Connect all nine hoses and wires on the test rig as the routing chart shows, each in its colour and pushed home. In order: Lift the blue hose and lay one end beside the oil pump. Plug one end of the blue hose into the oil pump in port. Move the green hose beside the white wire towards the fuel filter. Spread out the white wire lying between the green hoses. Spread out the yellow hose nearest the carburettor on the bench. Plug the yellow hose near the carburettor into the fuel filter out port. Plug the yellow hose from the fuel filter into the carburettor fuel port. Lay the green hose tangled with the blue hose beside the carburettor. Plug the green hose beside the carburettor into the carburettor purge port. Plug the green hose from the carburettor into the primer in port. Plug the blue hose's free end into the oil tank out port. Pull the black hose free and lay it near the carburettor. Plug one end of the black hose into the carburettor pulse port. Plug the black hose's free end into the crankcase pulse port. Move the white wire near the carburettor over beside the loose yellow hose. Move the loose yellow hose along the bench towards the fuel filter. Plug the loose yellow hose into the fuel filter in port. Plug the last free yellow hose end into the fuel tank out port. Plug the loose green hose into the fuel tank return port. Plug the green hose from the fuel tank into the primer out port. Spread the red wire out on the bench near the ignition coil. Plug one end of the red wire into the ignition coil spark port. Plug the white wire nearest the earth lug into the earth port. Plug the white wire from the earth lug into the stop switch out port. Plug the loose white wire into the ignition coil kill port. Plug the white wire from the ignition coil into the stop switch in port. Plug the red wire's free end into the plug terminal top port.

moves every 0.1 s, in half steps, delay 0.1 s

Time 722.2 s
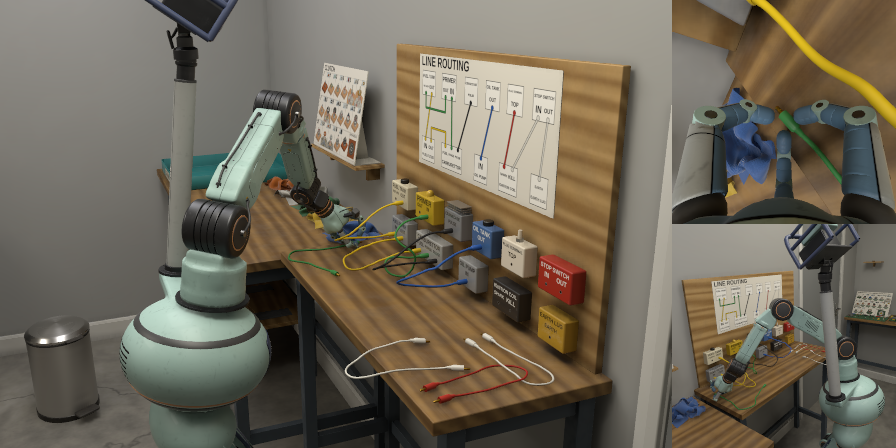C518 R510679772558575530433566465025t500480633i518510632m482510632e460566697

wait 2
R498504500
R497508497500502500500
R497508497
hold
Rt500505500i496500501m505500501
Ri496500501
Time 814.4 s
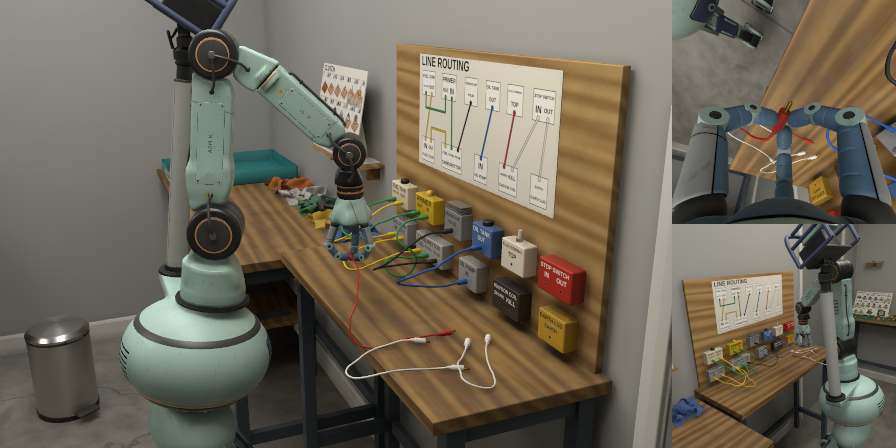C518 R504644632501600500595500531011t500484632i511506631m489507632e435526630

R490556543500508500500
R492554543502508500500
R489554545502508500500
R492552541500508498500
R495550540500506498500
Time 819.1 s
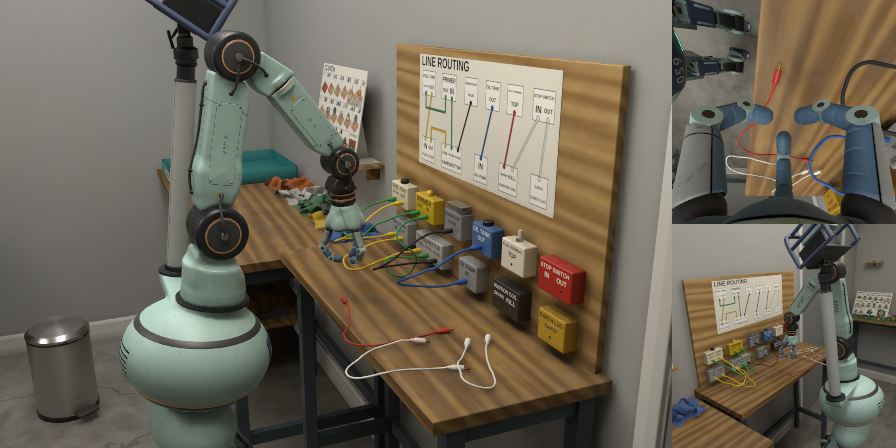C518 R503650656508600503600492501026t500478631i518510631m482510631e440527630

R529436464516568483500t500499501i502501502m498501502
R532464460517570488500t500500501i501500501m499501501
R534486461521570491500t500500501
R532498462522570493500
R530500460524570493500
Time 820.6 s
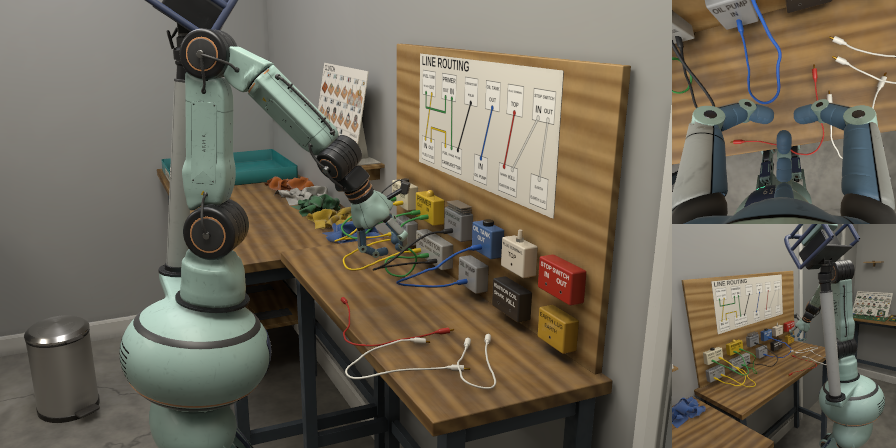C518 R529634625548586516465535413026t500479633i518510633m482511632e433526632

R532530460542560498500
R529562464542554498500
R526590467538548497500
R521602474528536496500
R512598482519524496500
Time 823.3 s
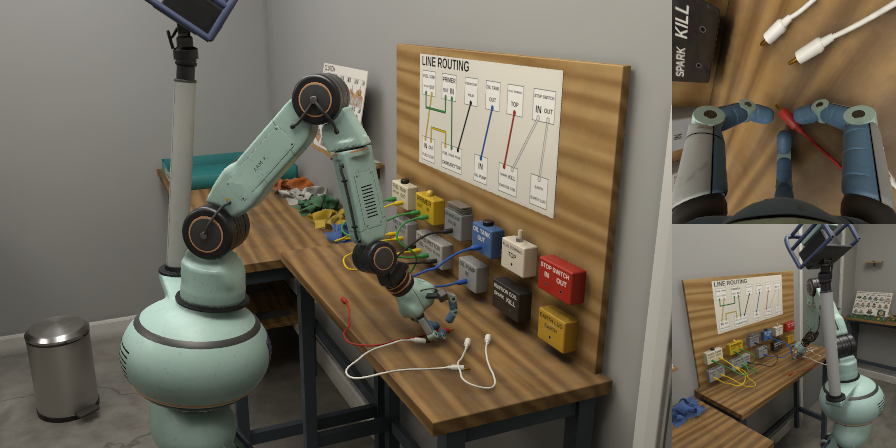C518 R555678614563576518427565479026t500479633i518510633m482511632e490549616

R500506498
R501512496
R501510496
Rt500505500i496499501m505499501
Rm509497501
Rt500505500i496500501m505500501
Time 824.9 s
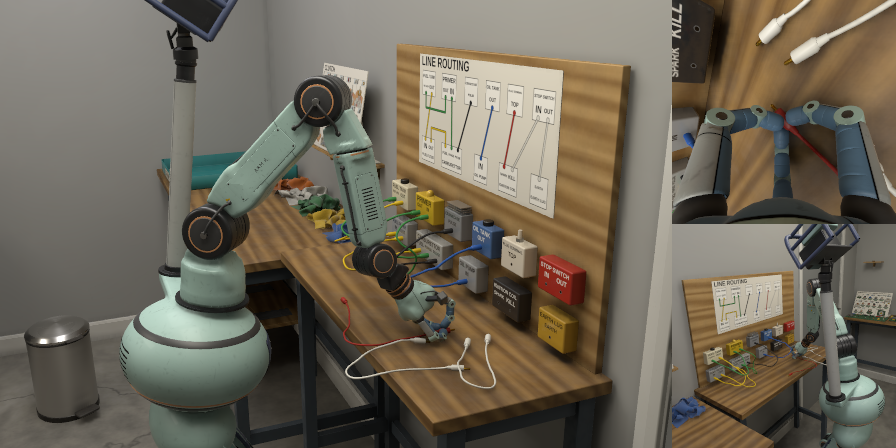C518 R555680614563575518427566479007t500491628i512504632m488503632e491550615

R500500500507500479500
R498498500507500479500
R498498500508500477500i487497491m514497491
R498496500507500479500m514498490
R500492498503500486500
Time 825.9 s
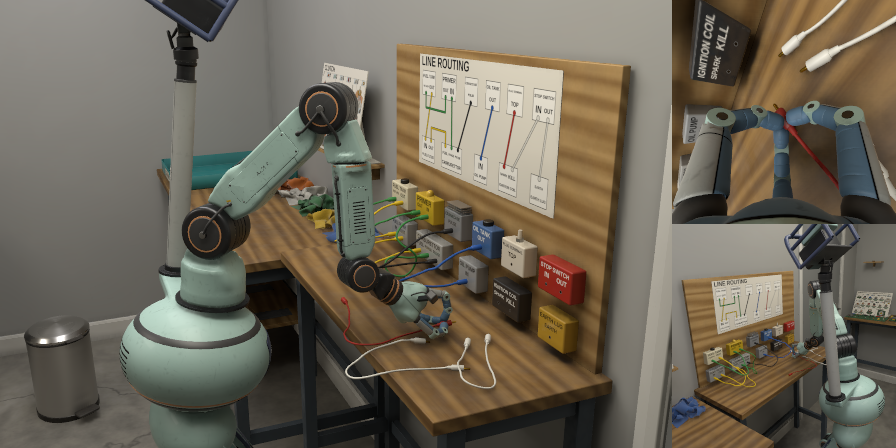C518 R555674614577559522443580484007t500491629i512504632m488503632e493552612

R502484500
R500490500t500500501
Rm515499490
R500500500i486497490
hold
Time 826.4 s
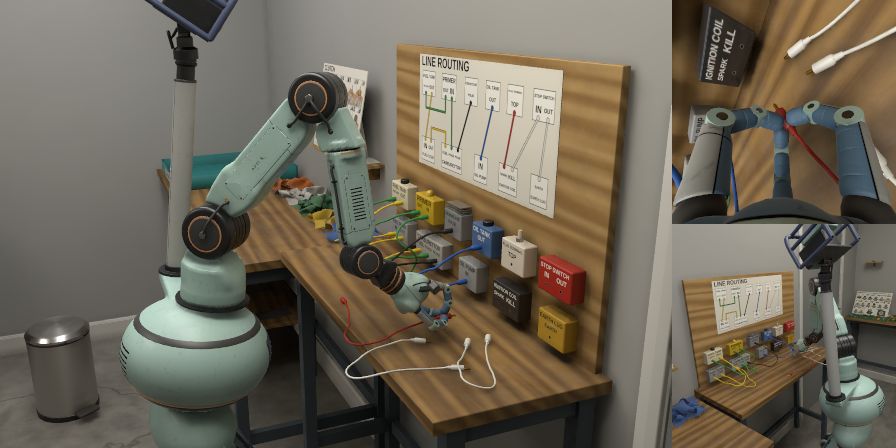C518 R555671614575563521440578483007t500491630i513504632m488503632e488548614

hold
hold
hold
Rt500500501m515500490
R502500500
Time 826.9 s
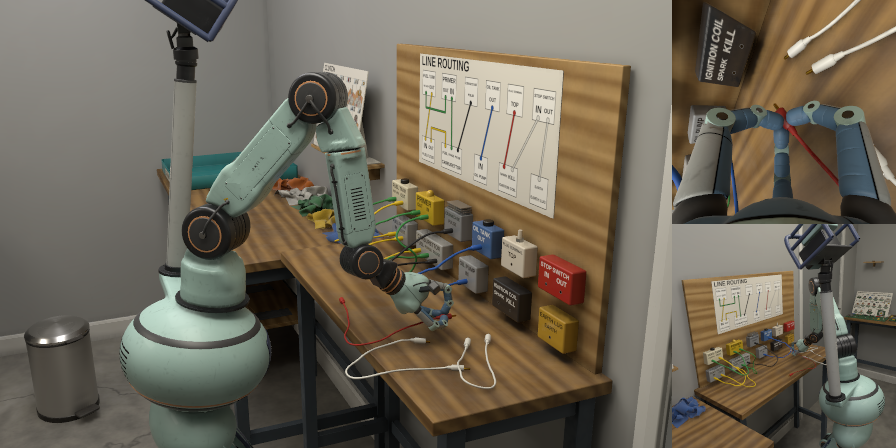C518 R555671614575563521440578483007t500491630i513505632m488503632e488548614

R509500506500498500500
R520500513500496498500
R537500519501494496500
R551500527501490494500
R558500531503490495500i486496489
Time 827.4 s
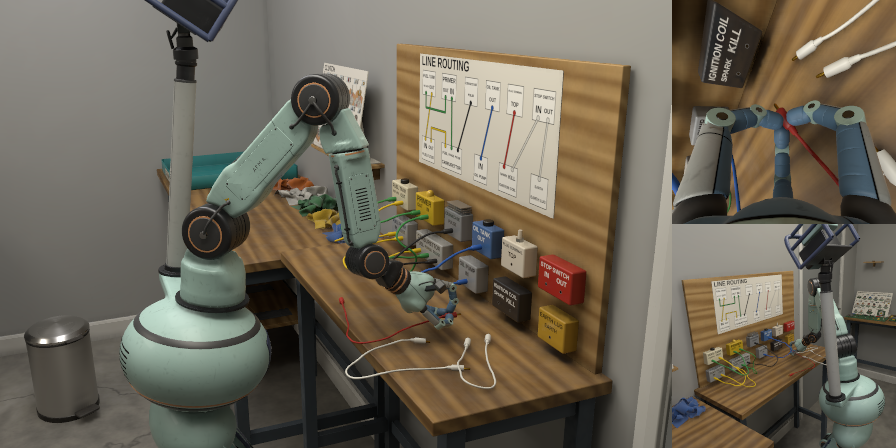C518 R559671616575562523441578482008t500490630i513505632m488504632e490549615

R558500533503492495500
R556500532501492494500
R551500529501494496500
R540500522500496498500
R528502511500498498500i486497490
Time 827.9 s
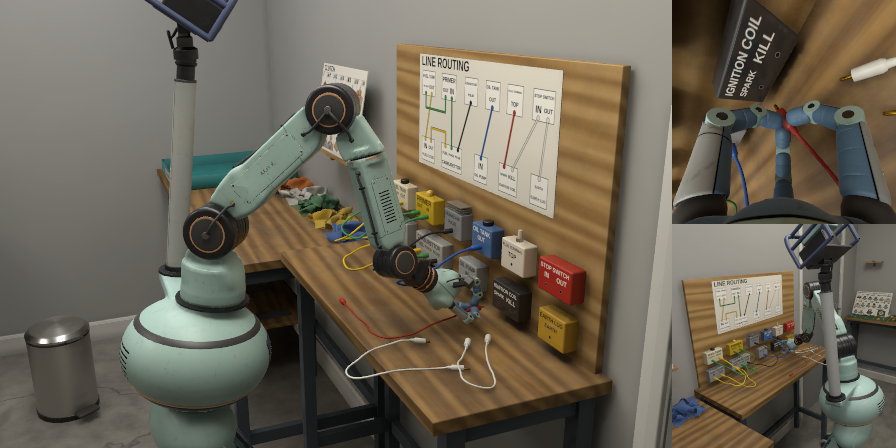C518 R575671625575558531446581478008t500490631i513504632m489505632e496554618

R515500506m514497490
Ri485499490m513496490
hold
hold
hold
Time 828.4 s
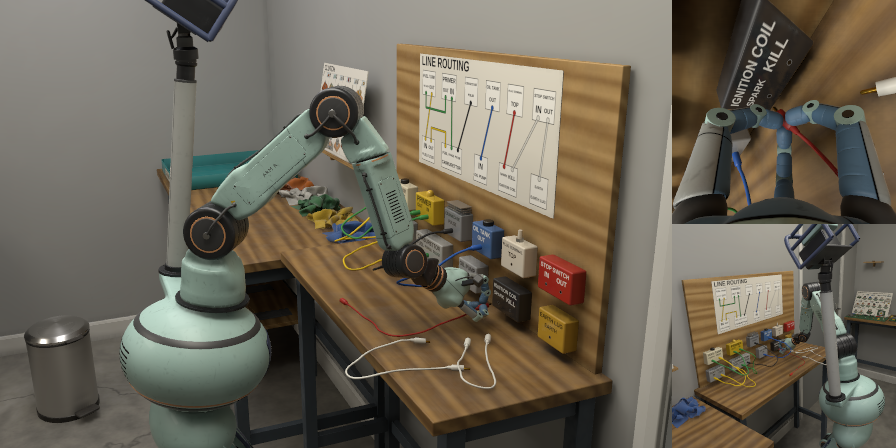C518 R579671627576557532447582478007t500490631i513503631m490506632e498556619

Rm512495490
hold
R502500500
R508498500500504500500i485500491
R515498499500508502500
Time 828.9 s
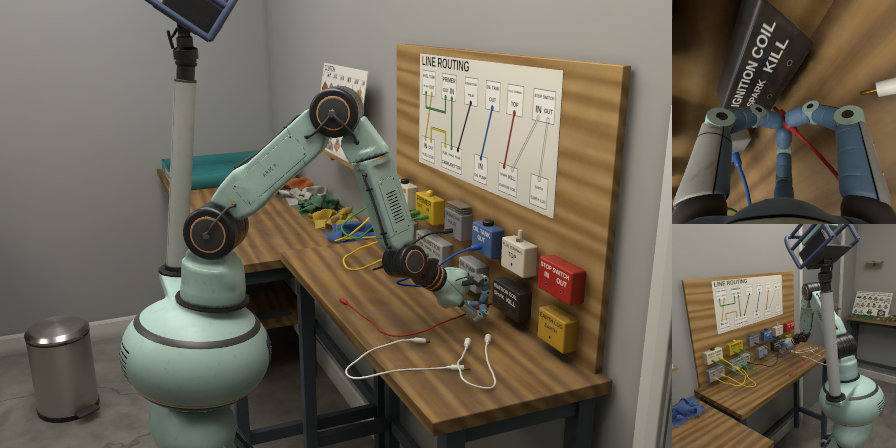C518 R580671627576557531447582478007t500490631i512503631m490506632e498556619

R516496500500510502500
R514496501500508500500
R510498502500506500500
R505502503
R503502503
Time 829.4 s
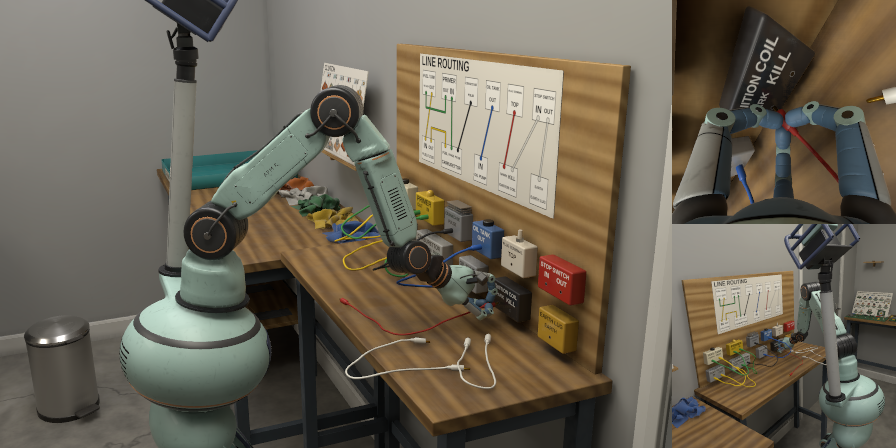C518 R583670627577558526445581482007t500490631i512504631m489505631e498556621

R501502502m512496491
R503504503i486499491
R503504503
R504500501501500496500
R504496501501498494500m513496491
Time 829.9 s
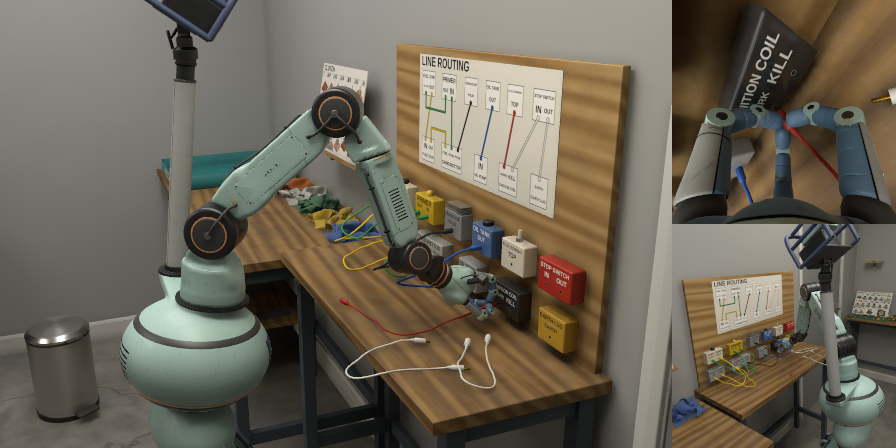C518 R584671628578558526445582482007t500490631i511505631m489505631e498556621

R502494499501498494500
R502494499501500494500
R504496499t500503497i490496493m511495493
R504498501502500499500
R500500500500500500500
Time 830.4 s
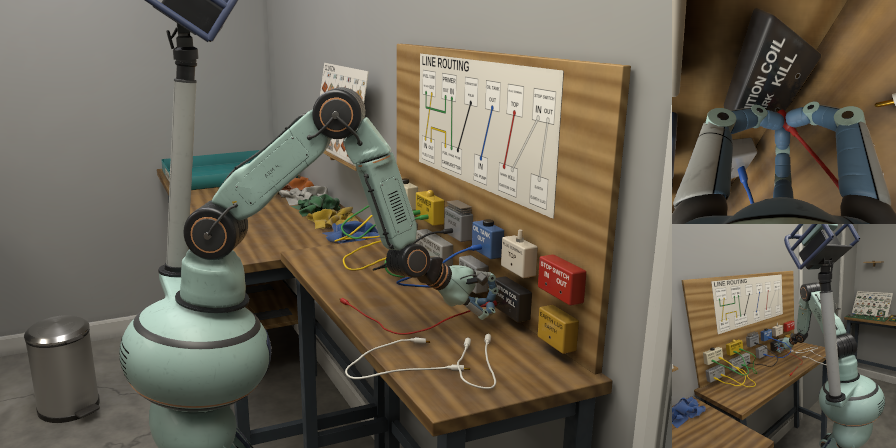C518 R584670628580554527449584482006t500491630i512504631m489504631e499557621

hold
Ri489497493
Rt500501499
Rm512496492
hold
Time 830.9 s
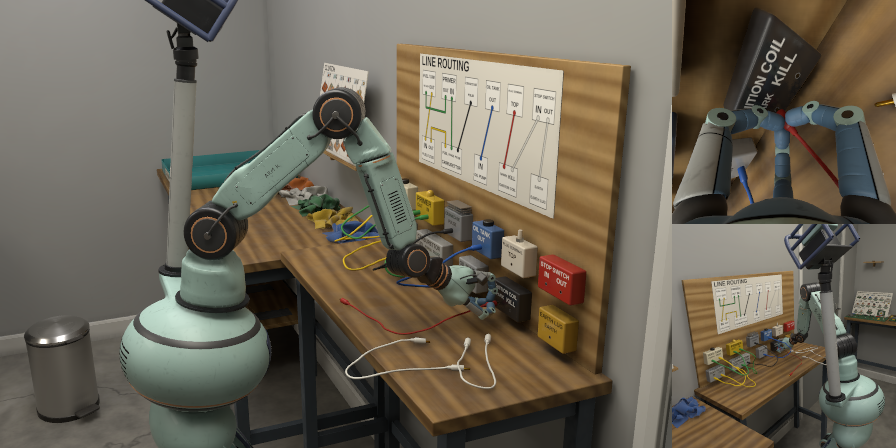C518 R584670628580554527449584482006t500492629i512504631m489504632e499557621

R501500502
R503498505502500499500i488498492
Rt500501500
hold
R504500501
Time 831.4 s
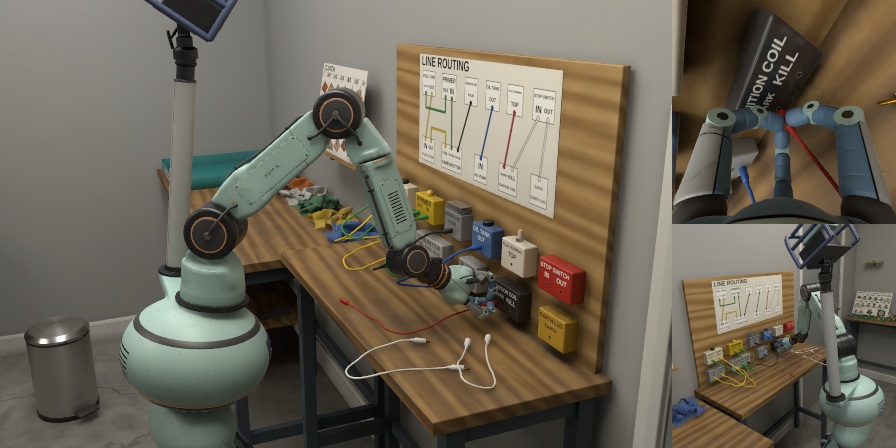C518 R584670628580554527449584483006t500492629i512504632m489504632e499557621

R504500501
hold
hold
R501500502501500496500t500502499i485496489m515495489
R501500502502500490500t500508495i478492481m522491480
R502500500503498488500t500510493i476491478m524490477
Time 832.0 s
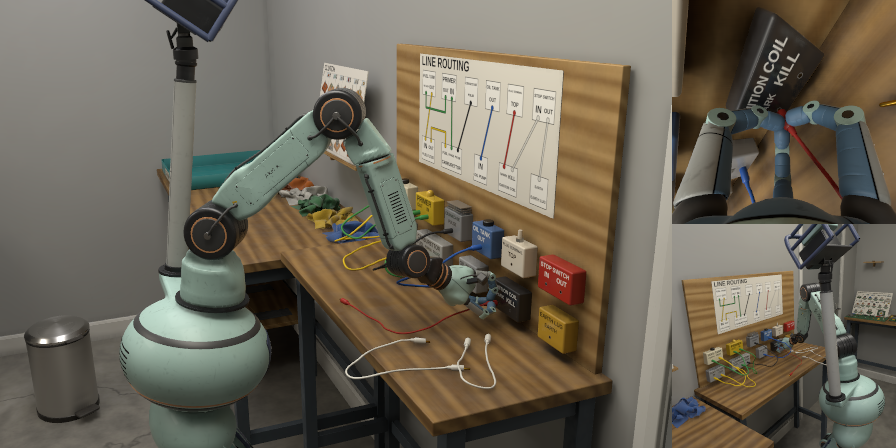C518 R584670629580553528450585483006t500492629i512504632m489504632e499557621

R504500501505498487500i475490477m525489476
R504500501505500487500
R506498501505500487500t500509494i475490476
R505498503502498490500m525489475
R507498504502500492500
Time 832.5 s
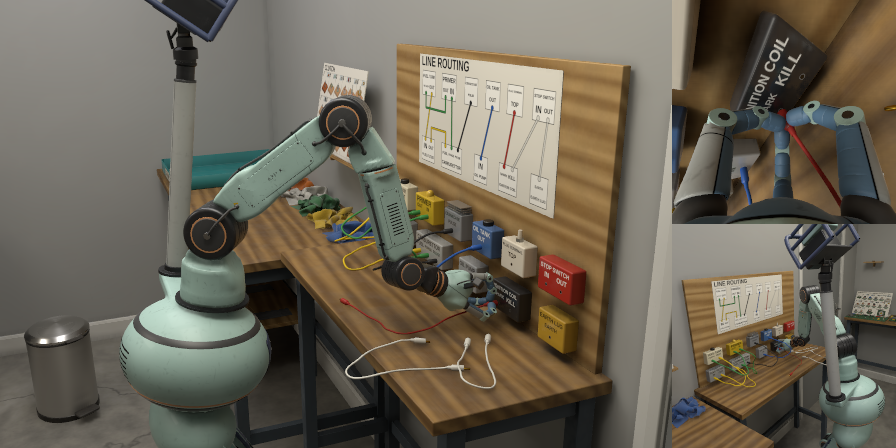C518 R585669629585543530460590486006t500493628i512505632m488504632e503561619

R509498504501500494500
R511498507
R511500505t500508495m526490475
R512502503
R512500501
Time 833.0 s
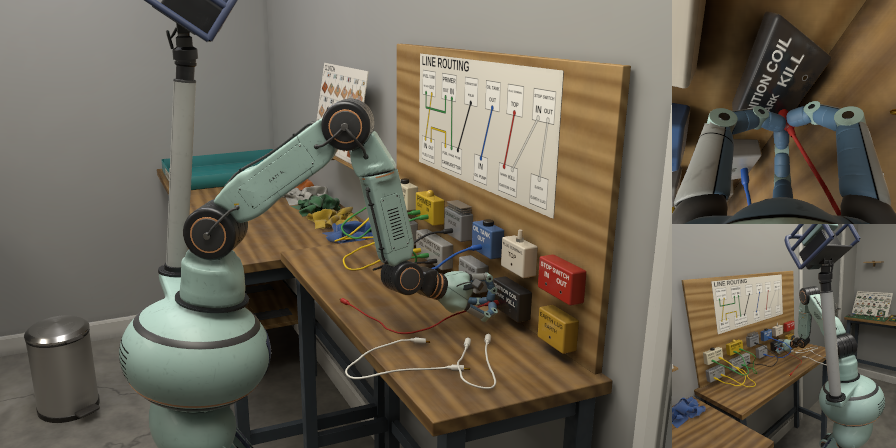C518 R585669629587540530463592487006t500493628i512505632m488504632e504563619

R513498499
R512496501
R511494505
hold
R513498505t500507496i475489474m527491474
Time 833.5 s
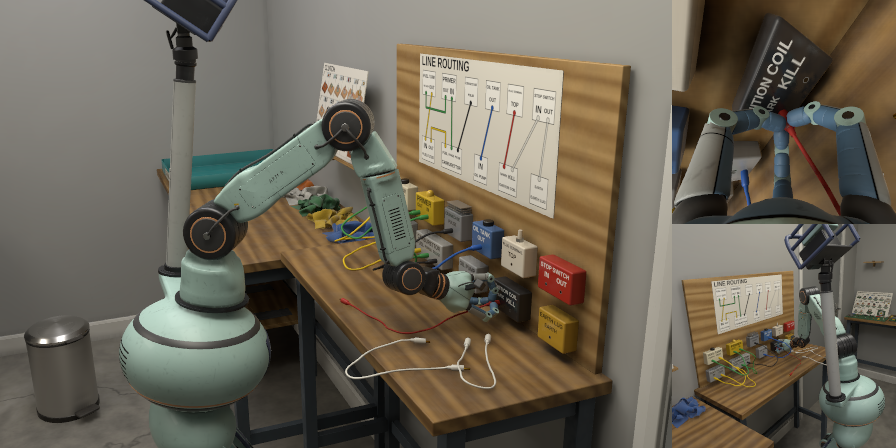C518 R586669629587540531463592487006t500494628i512506632m488504632e504563619

hold
Rt500506497i475489475
R514500503
hold
Ri475488474
hold
R512498503
R504498501
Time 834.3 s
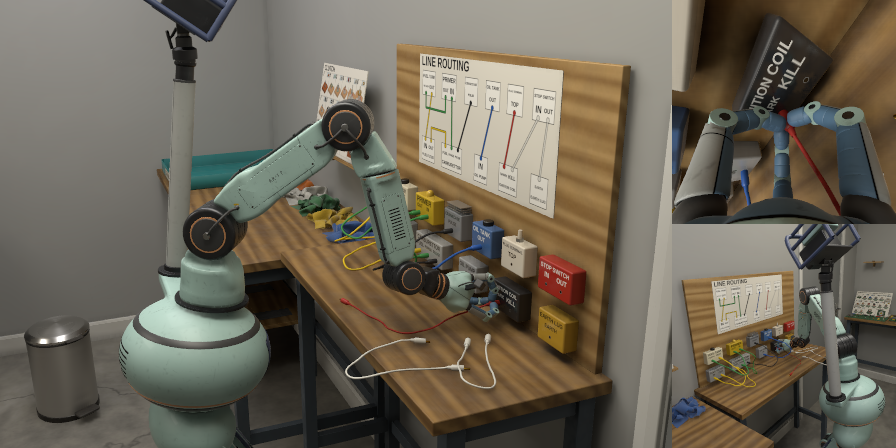C518 R586669629587540531463592487006t500494628i512506632m487504632e504563619

R494498499t500505498i475488473m528492473
R492498498
hold
hold
Ri474488472m529492472
Rt500505498
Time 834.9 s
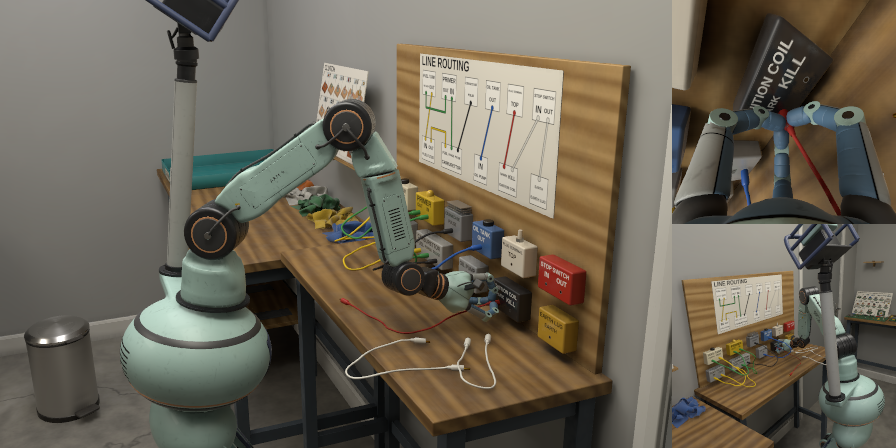C518 R586669629587539531463592487006t500493629i512505632m488504632e504563619

Ri474488471m529492471
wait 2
R496500499t500502499i484493487m516494487
R496498499t500501500i499500500m501500500
R494486499t500498500i502501500m498501500
R490470498t500495500i504502500m496502500
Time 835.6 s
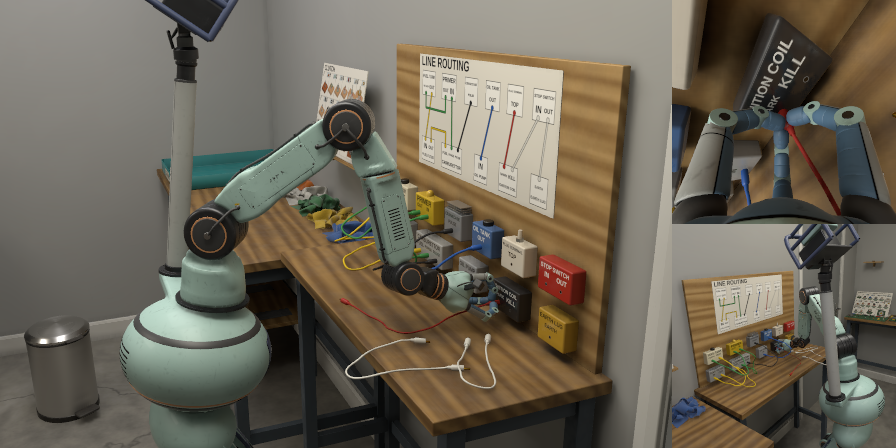C518 R585669629587539531463592487007t500493629i513505633m487504633e504563619

R487460495499500504500t500487502i508505500m492506500
R481458493498500508500t500488502i507505500
R466454488494500517500t500491502i504504500m496505500
R453454482492500525500t500495502
R455462483492500523500m500502500
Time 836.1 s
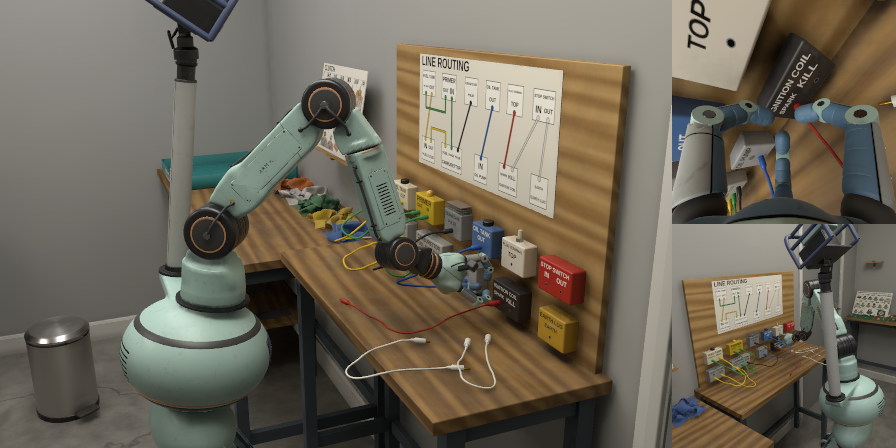C518 R580659627584545530457589485027t500480631i520510633m480509633e494551620

R466474488493500519500
R483486492
hold
hold
hold
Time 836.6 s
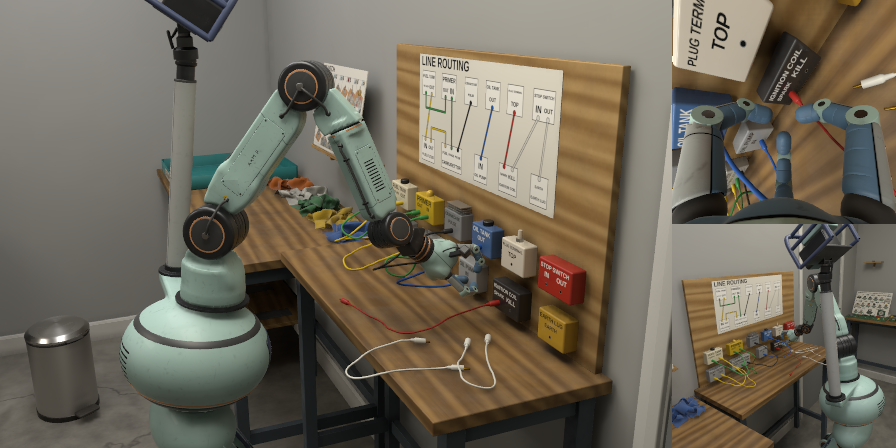C518 R573653624577557527446582481029t500477633i520511633m480511633e482542621

R495502495491494504500t500498500i501501500m499501500
R490504489480486507500
R486506480466476512500
R481508475455466516500
R480508471448458518500
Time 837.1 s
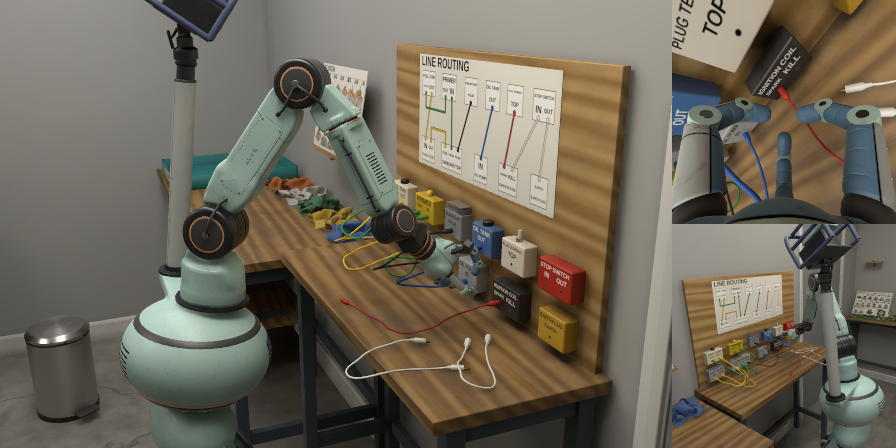C518 R570655621570567526445573459032t500476633i520512633m479512633e480541621

R484506472448452518500
R492504471448446518500
R499504471451442517500
R507502473455438516500
R514498477457436514500
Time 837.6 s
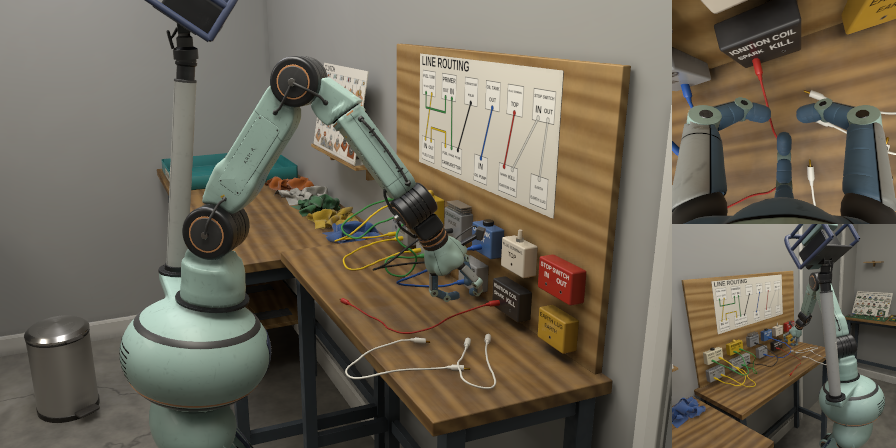C518 R567657613547587517470534411032t500475633i521512633m479512633e479540621

R518498478461434515500
R517498479464432514500
R520498478468430515500
R519498480472428516500
R520500478473428516500
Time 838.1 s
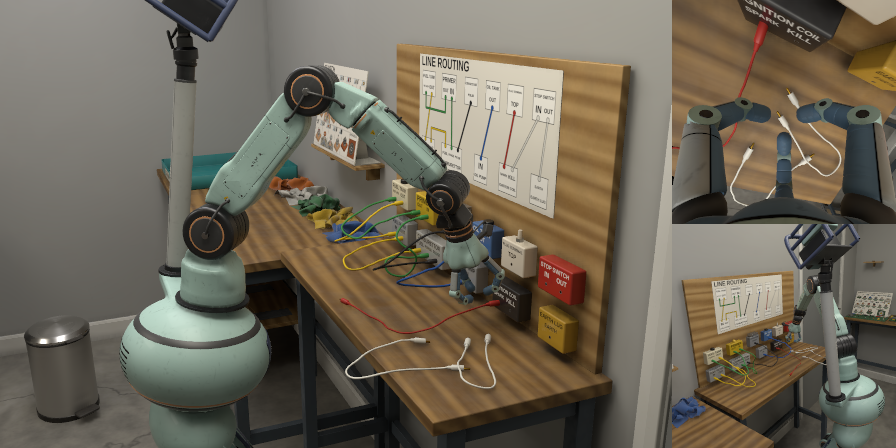C518 R571656607528595510523504403032t500475633i521512633m479512633e486545619

R520502478477428517500
R519504480482428516500
R521508480484428517500
R519512480488432516500
R514514483493440513500
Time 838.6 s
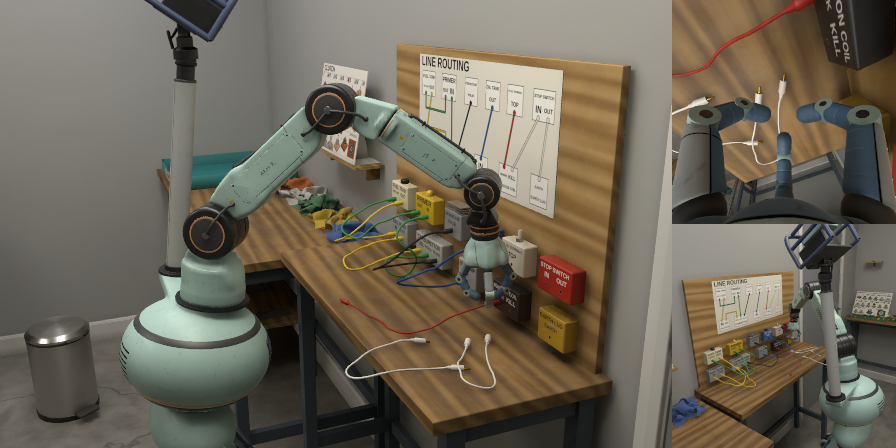C518 R576657601506600502584496446032t500475633i521512633m479512633e496554617

R511510488496456509500
R508506492497472505500
R503504497498486501500
hold
R500500500500500500500
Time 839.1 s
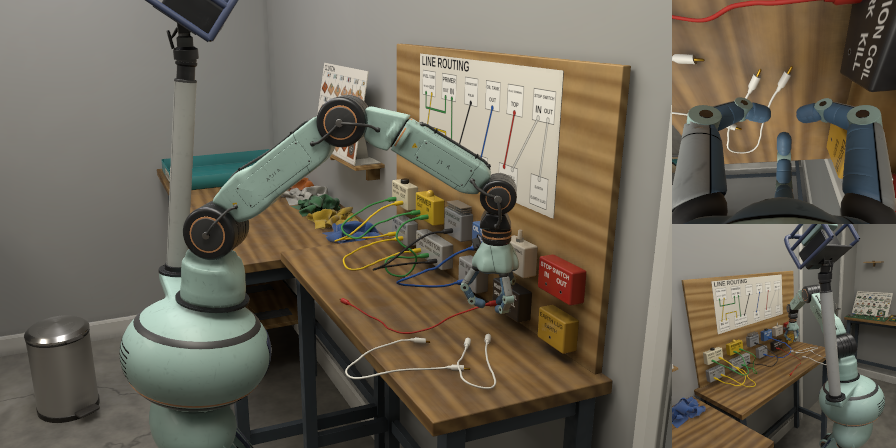C518 R578659598500600500597500474032t500475633i521512633m479512633e501560616

hold
hold
hold
R497512503500506500500
R498528508500512500500
R499546512500518500500
